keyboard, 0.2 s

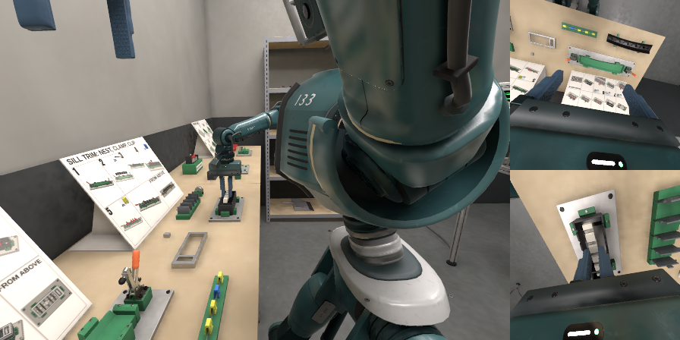R -111 315 822, 0 100 0, -100 0 2, 14. L -160 -70 261, 0 100 0, -2 0 -100, 110. Base. Camera 386, -1 27 96, 100 2 0

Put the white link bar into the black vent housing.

R> s1 e1 x4
